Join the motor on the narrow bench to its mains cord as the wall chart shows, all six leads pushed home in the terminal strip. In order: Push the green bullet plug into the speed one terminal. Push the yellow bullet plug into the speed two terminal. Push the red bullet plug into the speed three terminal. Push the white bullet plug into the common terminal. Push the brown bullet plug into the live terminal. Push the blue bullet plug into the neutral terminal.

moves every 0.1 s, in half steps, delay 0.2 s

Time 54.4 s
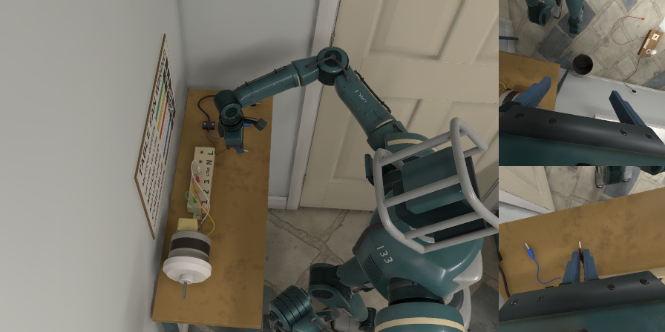C558 R490840479507600500497501400008e556774505 L515790325500600500494500400110e564740267

R472486499500500536500
R474486497500502534500
R474486497500502534500
R474488497502500536500
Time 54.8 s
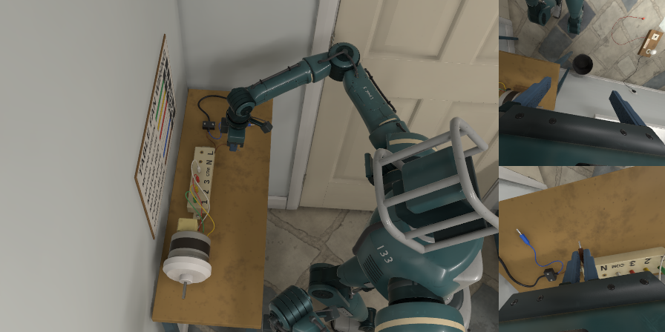C558 R485837479483599501497501400008e563776509 L515790325500600500494500400110e564740267

R474488499502500536500
R474488499500502534500
R472488499500502536500
R472490499502500536500
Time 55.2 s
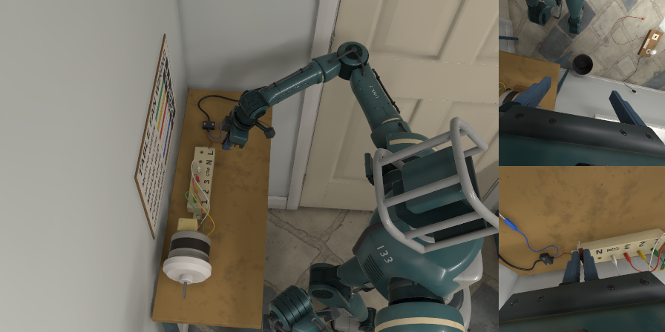C558 R479834479458591503496501400008e569778512 L515790325500600500494500400110e564740267

R472492499502500536500
R470494501500500536500e516506505
R468498500500500534500e506510502
R466502500502502534500e502512502
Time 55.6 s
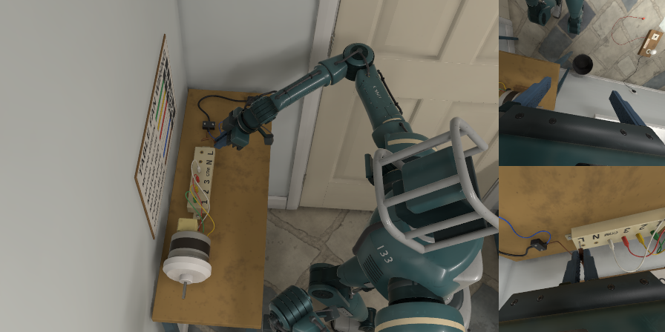C558 R471832478432573504495500400008e573781514 L515790325500600500494500400110e564740267

R466508502502502534500
R466508500501500530500
R476516499501498520500
R488522499501500512500
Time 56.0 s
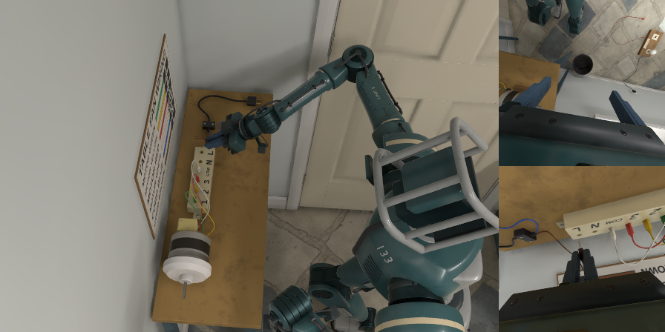C558 R465833478418557505494500400008e572784513 L515790325500600500494500400110e564740267

R496516502
R498506502500500502500
hold
hold
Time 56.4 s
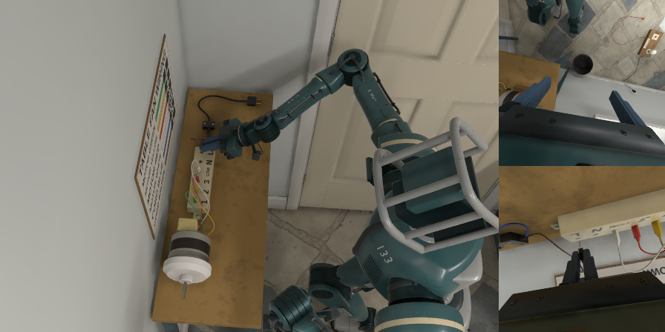C558 R462837478414550505494500400008e571786513 L515790325500600500494500400110e564740267

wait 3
R500504502
R500508502
R500510500
R500512500
